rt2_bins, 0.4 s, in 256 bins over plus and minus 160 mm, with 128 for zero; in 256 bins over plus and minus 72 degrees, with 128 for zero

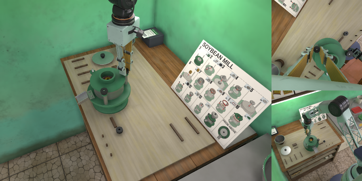R 760 252 190, 0 0 -100, -86 -51 0, 29. Base. Camera 463 -462 835, 31 62 -72, 90 -44 0

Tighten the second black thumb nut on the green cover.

0 128 128 128 128 127 66 233 128 128 128
